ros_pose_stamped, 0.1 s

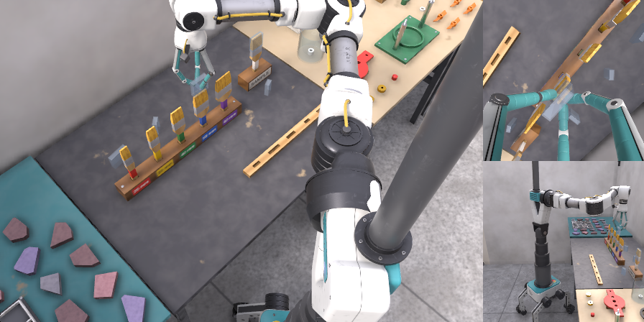R 379 -564 243, -1 2 -100, 86 -51 -2, 12, tips 0 -18 200, 5 7 200, -9 5 197. Base. Camera 185 286 1188, 4 -53 -84, -100 -8 0
pose: {position: {x: 0.3795, y: -0.5643, z: 0.2427}, orientation: {x: -0.870, y: -0.494, z: 0.002, w: 0.011}}
gripper: {position: 0.0118}
thumb: {thumb_x: 0.0000, thumb_y: -0.0183, thumb_z: 0.1996}
index: {index_x: 0.0048, index_y: 0.0066, index_z: 0.1996}
middle: {middle_x: -0.0091, middle_y: 0.0052, middle_z: 0.1974}
base: {forward: 0.0000, left: 0.0000, turn_left: 0.000}

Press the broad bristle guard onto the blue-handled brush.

pose: {position: {x: 0.3799, y: -0.5643, z: 0.2425}, orientation: {x: -0.869, y: -0.495, z: 0.003, w: 0.014}}
gripper: {position: 0.0000}
thumb: {thumb_x: 0.0000, thumb_y: -0.0108, thumb_z: 0.1979}
index: {index_x: 0.0000, index_y: -0.0026, index_z: 0.1966}
middle: {middle_x: -0.0073, middle_y: 0.0035, middle_z: 0.1968}
base: {forward: 0.0000, left: -0.0003, turn_left: 0.000}
